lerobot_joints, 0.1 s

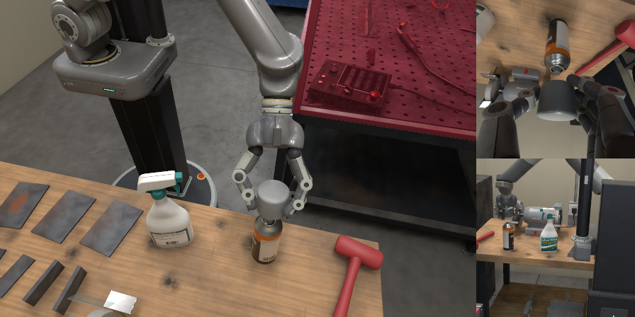R joints -85 39 -17 92 -54 44 -7, 416 598 230, 63 11 -77, -17 98 0, 58, tips 0 -38 175, 30 28 177, 0 43 178, -30 31 178. Torso joints 830. Camera 763 616 744, -64 -16 -75, -24 97 0
{"j1.pos": -84.6, "j2.pos": 39.3, "j3.pos": -17.1, "j4.pos": 92.5, "j5.pos": -53.6, "j6.pos": 43.6, "j7.pos": -6.6, "grip.pos": 38, "thumb_x.pos": 0.0, "thumb_y.pos": -38.4, "thumb_z.pos": 175.1, "index_x.pos": 30.3, "index_y.pos": 28.1, "index_z.pos": 177.0, "middle_x.pos": 0.0, "middle_y.pos": 43.3, "middle_z.pos": 178.0, "ring_x.pos": -30.3, "ring_y.pos": 31.3, "ring_z.pos": 177.6, "t1.pos": 829.9}

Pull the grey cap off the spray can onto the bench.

{"j1.pos": -83.3, "j2.pos": 39.4, "j3.pos": -16.5, "j4.pos": 92.1, "j5.pos": -53.1, "j6.pos": 43.2, "j7.pos": -8.0, "grip.pos": 29, "thumb_x.pos": 0.0, "thumb_y.pos": -12.1, "thumb_z.pos": 167.3, "index_x.pos": 30.3, "index_y.pos": 22.1, "index_z.pos": 175.1, "middle_x.pos": 0.0, "middle_y.pos": 23.3, "middle_z.pos": 174.5, "ring_x.pos": -30.3, "ring_y.pos": 19.5, "ring_z.pos": 174.4, "t1.pos": 830.0}
